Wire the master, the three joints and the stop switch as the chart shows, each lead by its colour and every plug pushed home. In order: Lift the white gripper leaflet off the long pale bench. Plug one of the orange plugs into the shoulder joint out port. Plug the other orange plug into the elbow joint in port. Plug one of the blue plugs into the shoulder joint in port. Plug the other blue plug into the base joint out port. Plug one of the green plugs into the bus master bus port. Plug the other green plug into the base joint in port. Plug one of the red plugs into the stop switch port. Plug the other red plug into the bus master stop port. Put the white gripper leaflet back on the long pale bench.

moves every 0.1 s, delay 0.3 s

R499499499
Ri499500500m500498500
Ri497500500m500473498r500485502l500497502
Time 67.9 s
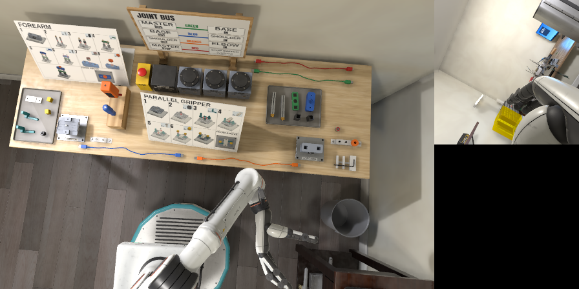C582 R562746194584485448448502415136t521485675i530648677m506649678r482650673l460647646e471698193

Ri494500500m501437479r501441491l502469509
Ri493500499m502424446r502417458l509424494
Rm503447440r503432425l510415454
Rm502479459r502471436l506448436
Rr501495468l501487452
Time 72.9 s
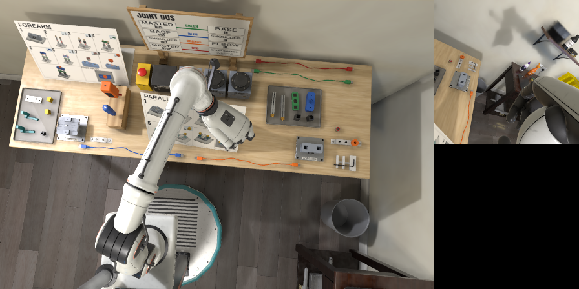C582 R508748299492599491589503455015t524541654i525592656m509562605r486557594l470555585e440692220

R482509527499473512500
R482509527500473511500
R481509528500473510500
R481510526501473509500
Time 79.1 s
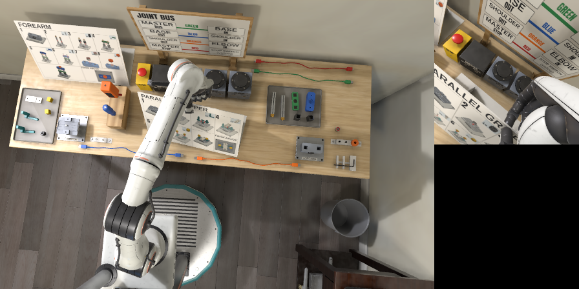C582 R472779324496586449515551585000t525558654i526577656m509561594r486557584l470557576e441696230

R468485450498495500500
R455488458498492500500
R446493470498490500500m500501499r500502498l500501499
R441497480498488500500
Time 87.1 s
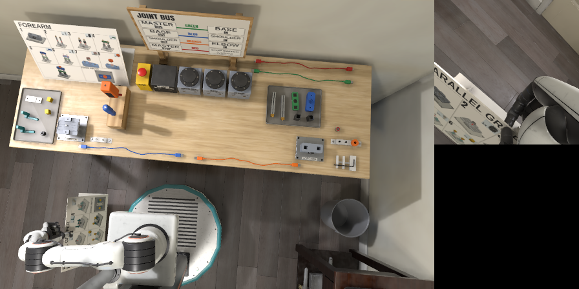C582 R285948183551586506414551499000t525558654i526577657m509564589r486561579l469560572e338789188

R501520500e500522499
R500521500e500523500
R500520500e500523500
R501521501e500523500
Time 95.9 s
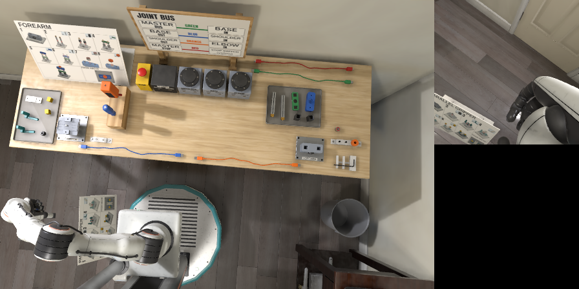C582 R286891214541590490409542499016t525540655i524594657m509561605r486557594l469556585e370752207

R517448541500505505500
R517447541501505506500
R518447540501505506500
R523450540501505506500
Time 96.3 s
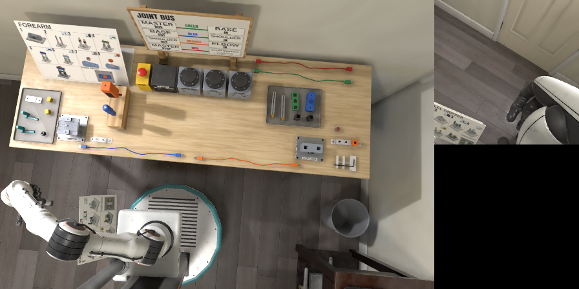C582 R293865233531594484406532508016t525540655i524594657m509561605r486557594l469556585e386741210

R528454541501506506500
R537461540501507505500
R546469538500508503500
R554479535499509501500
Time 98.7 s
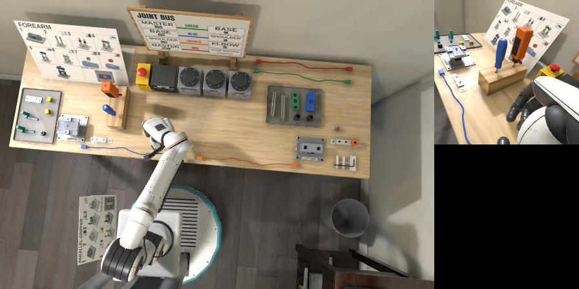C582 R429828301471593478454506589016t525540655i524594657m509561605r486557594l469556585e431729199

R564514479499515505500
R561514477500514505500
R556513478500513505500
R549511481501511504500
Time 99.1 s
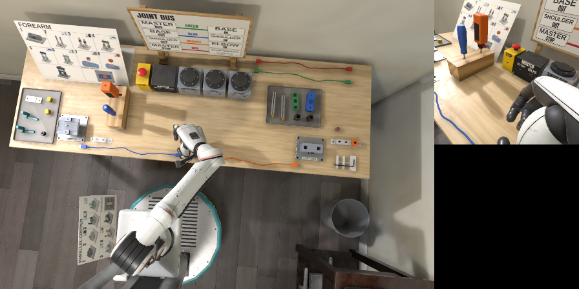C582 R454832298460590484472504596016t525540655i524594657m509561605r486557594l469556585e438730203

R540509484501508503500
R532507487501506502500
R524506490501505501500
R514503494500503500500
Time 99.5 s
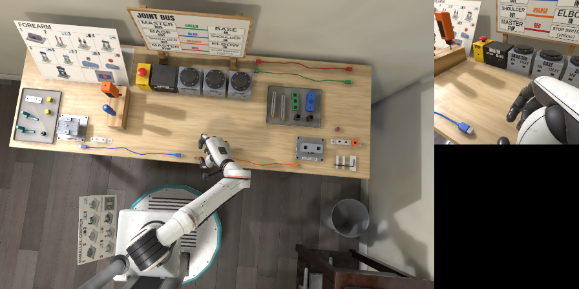C582 R482838288449586496494501600016t525540655i524594657m509561605r486557594l469556585e449732205

hold
hold
hold
R487507502500500499500
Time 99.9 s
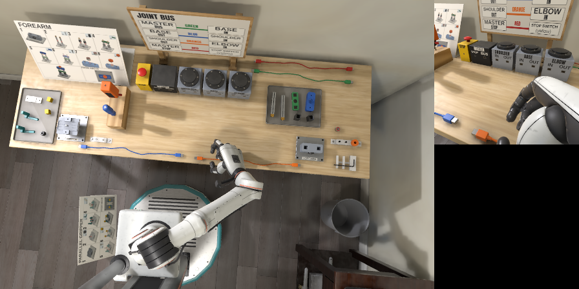C582 R492840284446584501502500600016t525540655i524594657m509561605r486557594l469556585e455734206

R475515503
R470518503500501499500
R474517503500501499500
R482515501
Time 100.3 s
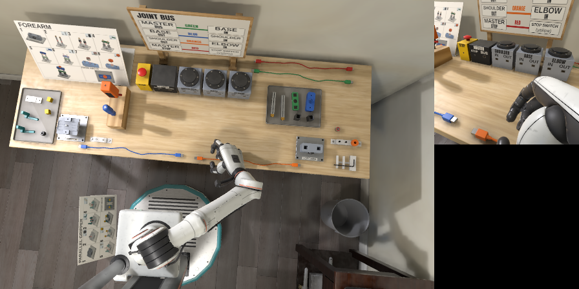C582 R490841284446584501502500600016t525540655i524594657m509561605r486557594l469556585e454733206

R491513500
R497508500
hold
hold
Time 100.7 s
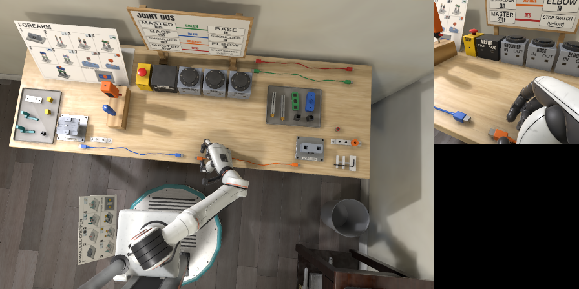C582 R480849286447585501503501600016t525540655i524594657m509561605r486557594l469556585e450732206

hold
hold
R499501499500499500500
R499502499
R500502500
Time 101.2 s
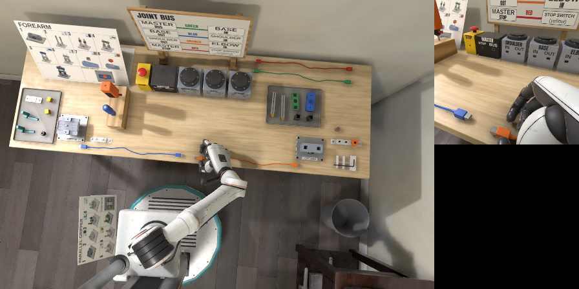C582 R479851286447585501503500600016t525540655i524594657m509561605r486557594l469556585e451733206

R500502500
R500503500
hold
R499502499
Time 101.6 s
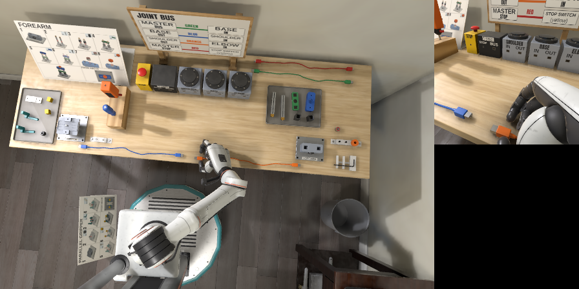C582 R479852286447585501502500600016t525540655i524594657m509561605r486557594l469556585e452733207

R500499499
hold
Ri500499500
R499500500
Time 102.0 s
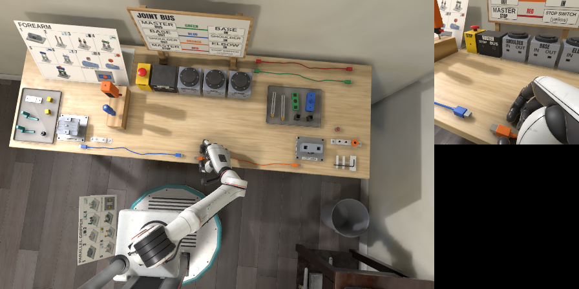C582 R479853286447585501502500600016t525540655i524594656m509561605r486557594l469556585e452733207

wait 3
Rt500502500i500497500
Rt500505500i501495500
hold
Ri501495500
Rt500502500i500495500
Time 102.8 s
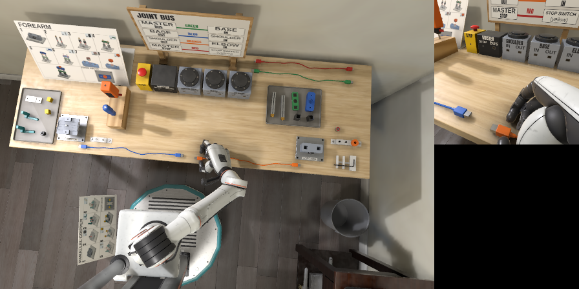C582 R479853286447585501502500600015t525540655i524593657m509561605r486557594l469556585e452733207

Ri500495500
Rt500503500i500495500
Rt500503500i501495500
Rt500504500i501495500
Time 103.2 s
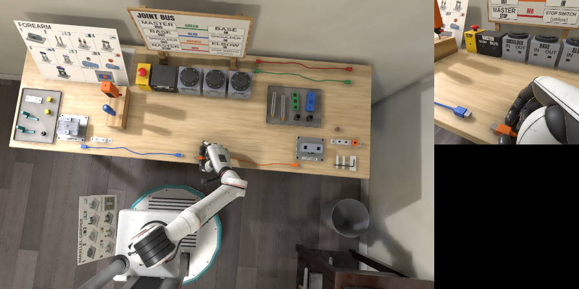C582 R479853286447585501502500600008t525545655i525587657m509561605r486557594l469556585e452733207

Rt500500499i500499499
Rt501508496i501492495m500501498r500500497l501500498
Rt502516492i503484490m500500496r500500496l501501496
Rt502522489i504479487m500500495r500500496
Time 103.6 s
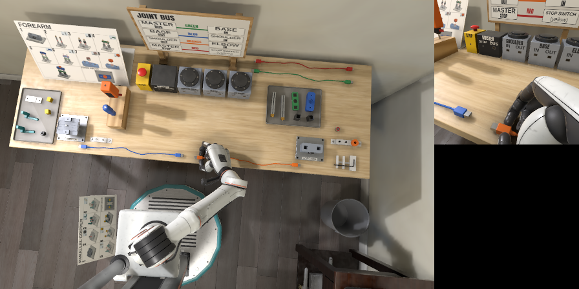C582 R479853286447585501502500600003t525548655i526582658m509561605r486557594l469556585e452733207

Rm500500495r500500496l501501496
Rt503522490i504478488m500500496r500500496l501501497
Rm500500496r500500496l501501497
Ri504478487m500500496r500501496l500501497
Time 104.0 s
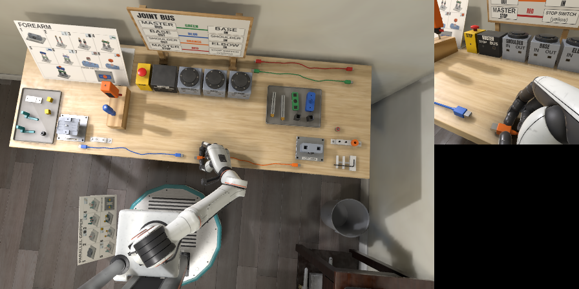C582 R479853286447585501502500600001t525549654i527581656m509562601r486557590l470557581e452733207

R500498500m500500496r499501496l500500497
R502492500500501499500t504522488m500500496r499501496l500501497
R504486501499502498500t504522489m500501496r499501497l500501497
R506479502498504497500
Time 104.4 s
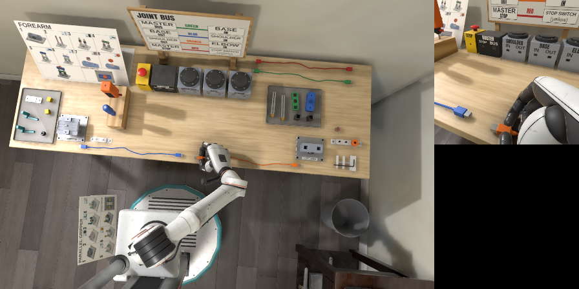C582 R479853286447585501502500600001t524549654i526581657m509562595r486558585l470558576e452733207

R508475503497506497500m500502498r500502498l500501498
R510471503497507497500
R513470503497508496500
R517466504497510496500m500500499r500502499
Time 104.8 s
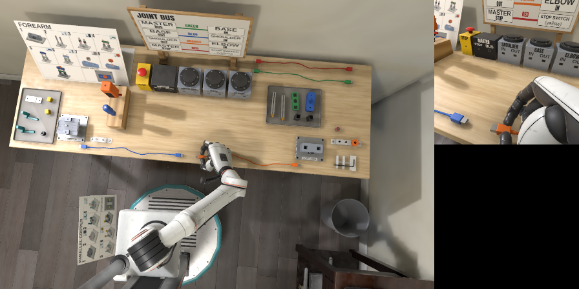C582 R481846286450587501507502600001t524550654i527581657m509563590r486558581l469559573e448732205

R521461504497512496500
R524454505497515496500
R526449505498518495500
R529448505499520496500
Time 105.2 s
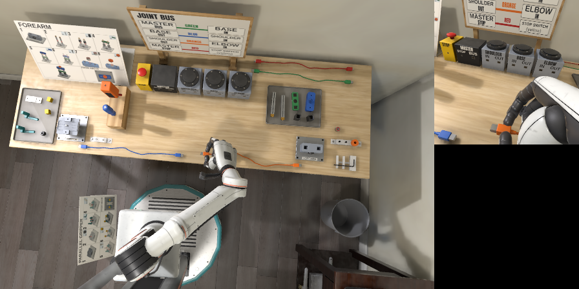C582 R488832288455589504521506598001t524550654i527581657m509564589r486561580l469560572e440729199

R532448505499521497500
R535450504500522497500
R537452503502522497500
R538454503503523498500
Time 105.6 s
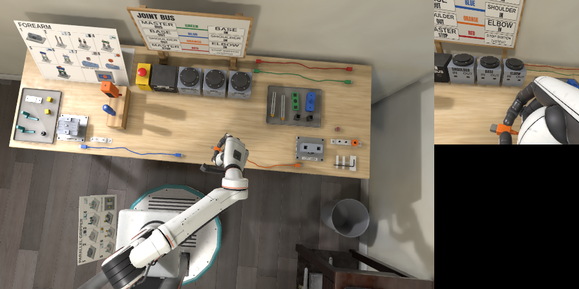C582 R499813291461591512544507589001t524550654i527581657m509564589r486561579l469560572e432728193

R539454502504523499500
R539456501505523499500
R540457501507523499500
R539459501508522500500
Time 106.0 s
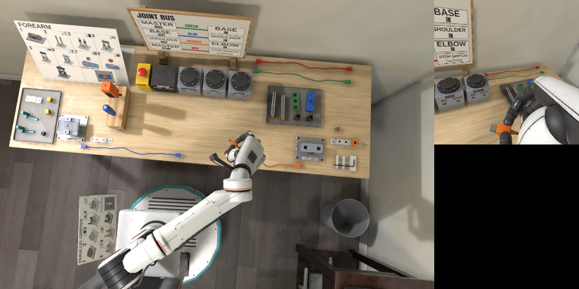C582 R516792293470592526572504569001t524550654i527581657m509564589r486561579l469560572e429728191

R540459501509522500500
R539460500509522500500
R537461501510521499500
R531464504511519499500
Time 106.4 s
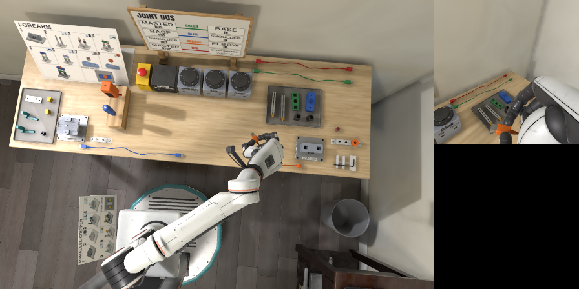C582 R536771295482587545593500537001t524550654i527581657m509564589r486561579l469560572e431728193

R522468508510518500500
R509475512508515500500t505522489
R499480515507512499500
R496483515507510499500
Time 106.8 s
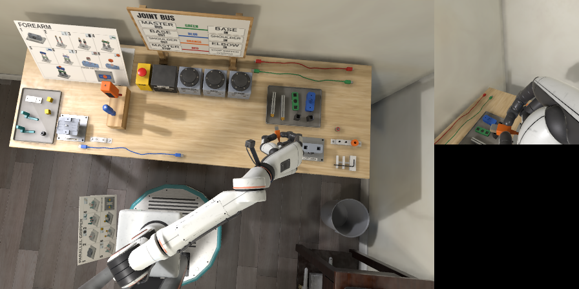C582 R550755296496580560599497511001t524550654i527581657m509564589r486561579l469560572e435729195

R497483514507509499500
R494485514507508499500
R489488515506506500500
R481495516504503500500
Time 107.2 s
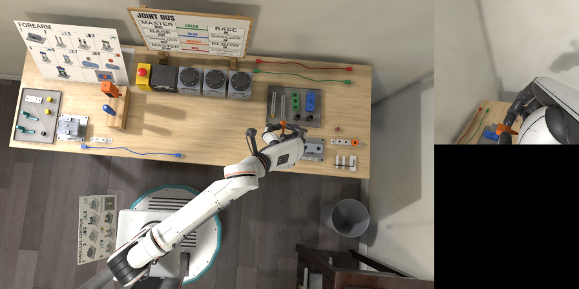C582 R553745303509572569599498490001t525549654i527581657m509564589r486561579l469560572e435729196

R475502517
R475505515500500499500
R478505512
R483505509501499500500
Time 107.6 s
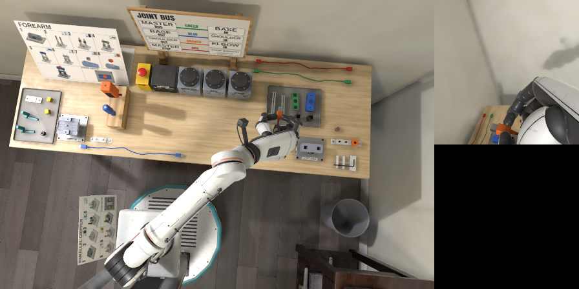C582 R549740309514567573598499482001t525549654i527581657m509564589r486561579l469560572e433728196

R488506507
R493506504500499500500
R495505502
R497506501
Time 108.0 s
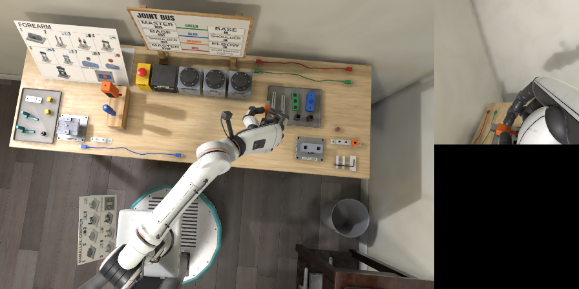C582 R539743315515566573598498482001t525549654i527581657m509564589r486561579l469560572e430728194

R498507501
R497509501
R494511501499500500500
R491513501498500500500
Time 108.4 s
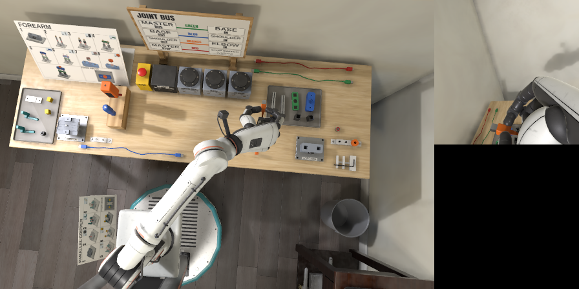C582 R537746317515566573598497483001t525549654i527581657m509564589r486561579l469560572e430728193

R489516502497500501500
R489518503497500501500
R487519504497500501500
R483522505496500501500
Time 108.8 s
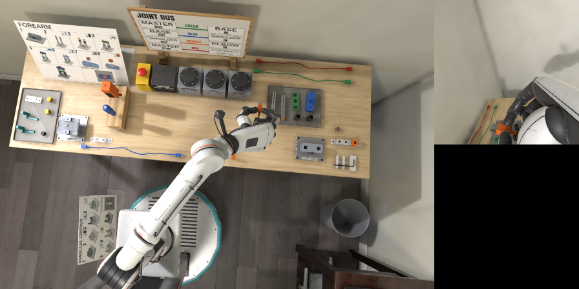C582 R534752317515568572598497483001t525549654i527581657m509564589r486561579l469560572e429728192

R479526506496500502500t506522489i504478485
R474531507495500502500
R469535508494500502500
R468537509494500501500i504479487
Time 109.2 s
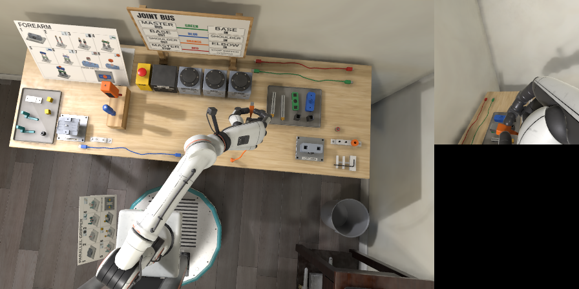C582 R527761319514572568598498482001t525549654i527581657m509564589r486561579l469560572e428728191

R468539509494500501500
R466541509494499502500
R464544510495499502500
R463546510495500501500t503522489i503478486
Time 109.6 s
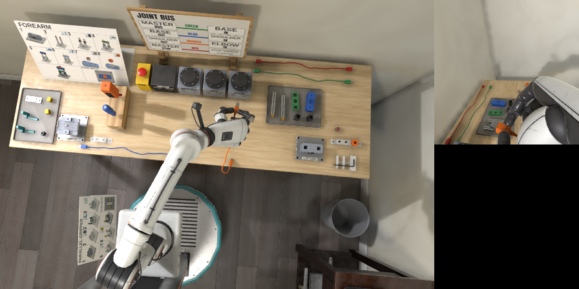C582 R514777322513577562598498482002t527549654i527580657m509564589r486561579l469560572e428728191

R462548511494499501500
R464549513495499501500
R467548513496499500500
R470546513497499500500
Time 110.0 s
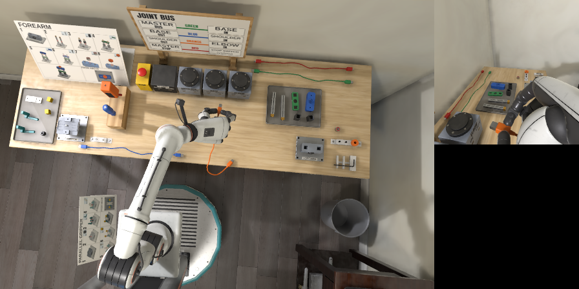C582 R500795326513581557598497482002t527549654i527580657m509564589r486561579l469560572e428728194

R472543512497499501500
R475539511498499501500
R477536510499499500500
R482530509499499500500
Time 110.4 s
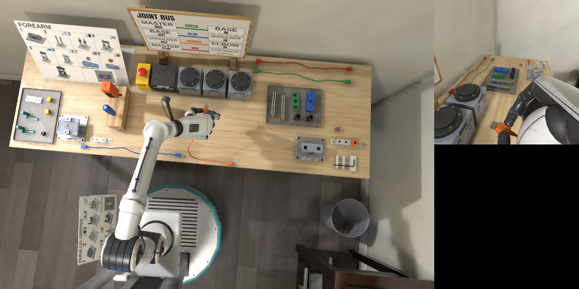C582 R484818332513585551598495483001t527549654i526580656m509564589r486561579l469560572e430729204

R486525509
R490520508
R492518507
R494514506
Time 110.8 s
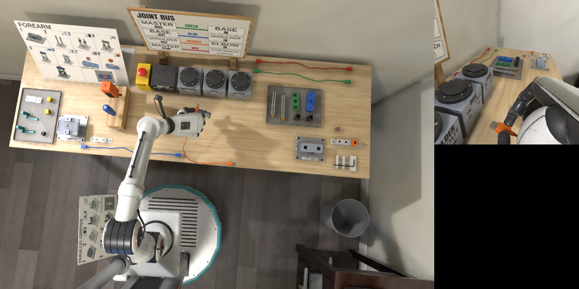C582 R475834336513586549598495483001t527549654i526580656m509564589r486561579l469560572e429731215

R496510504
R498505501t502522489i505479487
hold
R500499499
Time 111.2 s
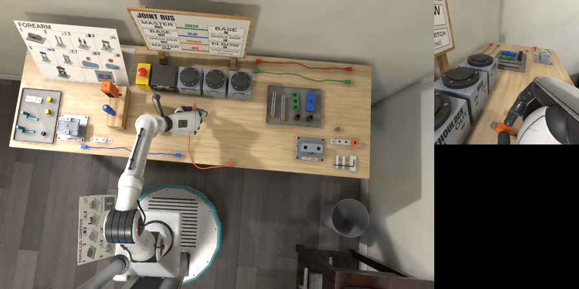C582 R471841340513586549599495484002t527549654i526580656m509564589r486561579l469560572e428734222

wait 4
R501499498
hold
hold
hold
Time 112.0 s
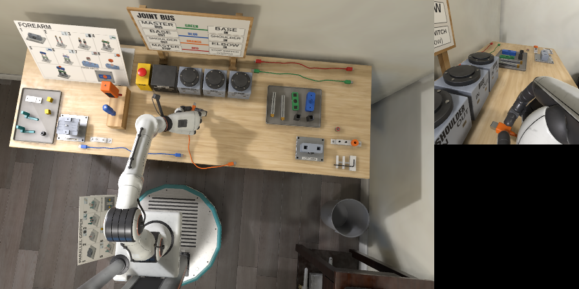C582 R471842340512586549599495484002t527549655i526580656m509564589r486561579l469560572e428734223

R500501511501493499500
R500502523502487499500
R501503523502487500500
R501501517502490500500t501522489
R500499509
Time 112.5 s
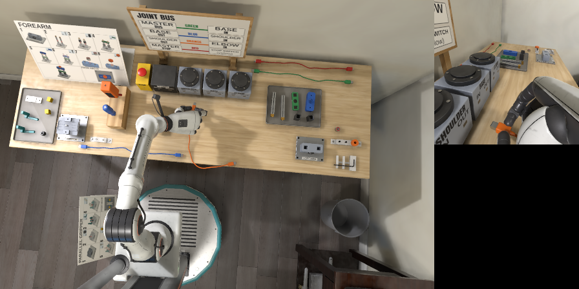C582 R471842342511586550599495488002t527549655i526580656m509564589r486561579l469560572e429734223

R500499503
R500499500
hold
hold
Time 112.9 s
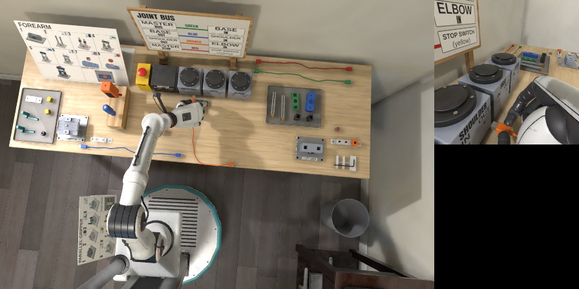C582 R471844350504585552600494502002t527549655i526580656m509564589r486561579l469560572e430735225

R501499503500502500500
R502500506499504500500
R501501506
R501499505
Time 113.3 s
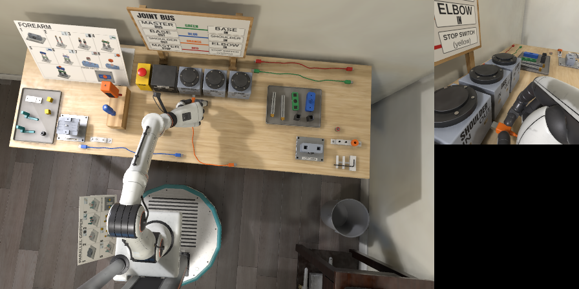C582 R471844350504585553600494502002t527549655i526580656m509564589r486561579l469560572e430735226

R501499503
R501499503
R500499503
R500498502
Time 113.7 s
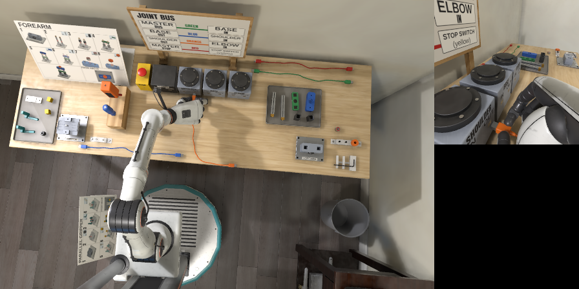C582 R471844353506585552600494498002t527549655i526580656m509564589r486561579l469560572e430737229

R500499501
Rt500522489i505478486
hold
hold
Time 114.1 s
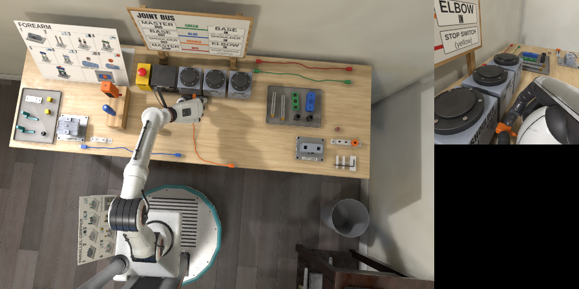C582 R472844354506585552600494498002t527549655i526580656m509564589r486561579l469560572e430737230

hold
R500498502500502500500
R500498505500504500500
R499498507500505500500
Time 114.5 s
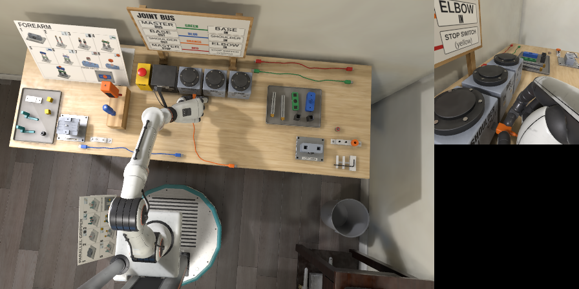C582 R472844354506585552600494498002t526549655i526580657m509564589r486561579l469560572e430738230

R499498507500505500500
R499498508
R500498509501501500500
hold
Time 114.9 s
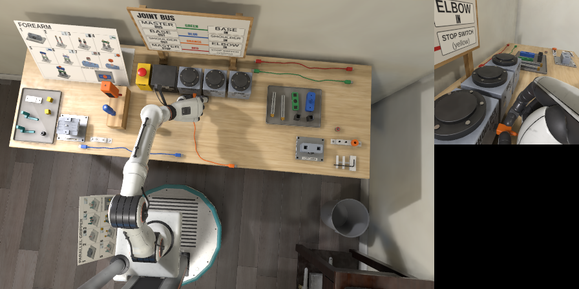C582 R472844356508586551600495493002t525549655i526581657m509564589r486561579l469560572e430739233

hold
hold
R500499502t504519491i504480488
R501499499t503514494i503486492
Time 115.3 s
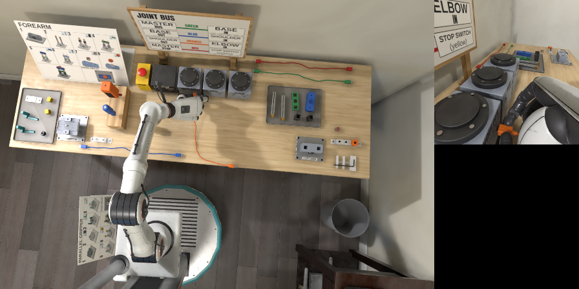C582 R472844357510585551599495489001t522550654i526581657m509564589r486561579l469560572e429740235

R501499499t501505498i501495498
Rt499499500i499501500
Rt499499500i499501500
Rt499498500i499502500
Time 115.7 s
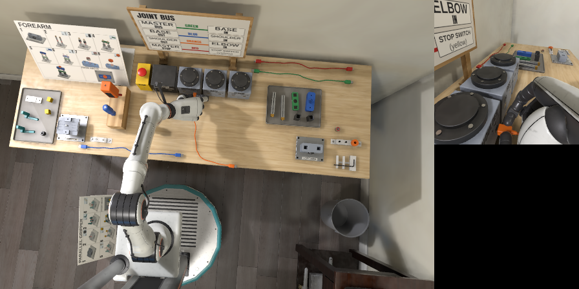C582 R472844357510585552599495490001t523550654i527581657m509564589r486561579l469560572e430740234

Rt500499500
hold
hold
R500499498500499500500
R499499493499495500500
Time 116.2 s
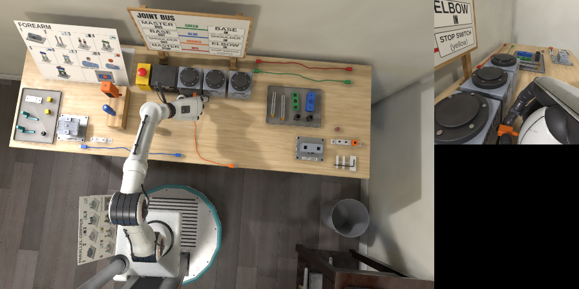C582 R472844357510585551599495490005t522547654i525584657m509564589r486561579l469560572e430740234

R499500489499492500500
R498501487500494500500
R498502488t500501500
R498502492t500502500
Rt501501500i500502499m500499506r500498505l501497503
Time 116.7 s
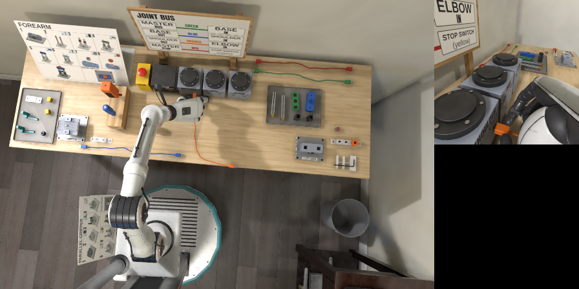C582 R472844355506586551600495496006t522547654i525584657m509564589r486561579l469560572e430738231

Rm500499508l500498504
Rt502503501i501496500m500498515r500497513l501496512
Rt502505500
Rt501505500i500495500
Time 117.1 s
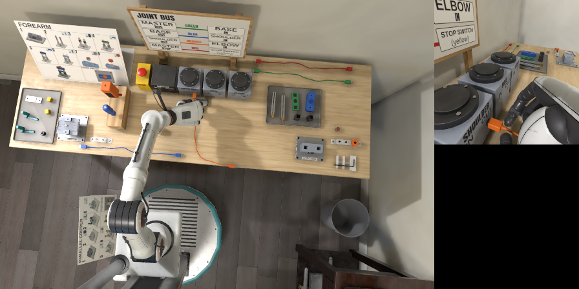C582 R471845351506585552600495498004t522548654i525584657m509563590r486560581l469559573e430737228

Rt500504500i500494500m500501502
Rt500503500i500499499
Rt500503500
R500499499t501503498i501494497m500500499r500500499l500501499
